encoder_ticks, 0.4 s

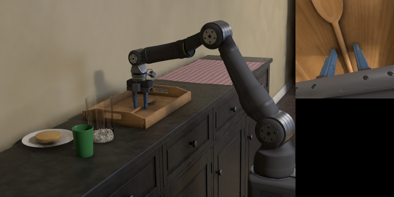R joints 8 40 63 0 77 79, 644 -88 23, 0 0 -100, -100 -5 0, 40. Camera -360 1666 604, 47 -85 -26, -88 -47 -4
2140,2501,2761,2049,2928,2950,40

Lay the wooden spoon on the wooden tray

2140,2458,2726,2050,3006,2949,68
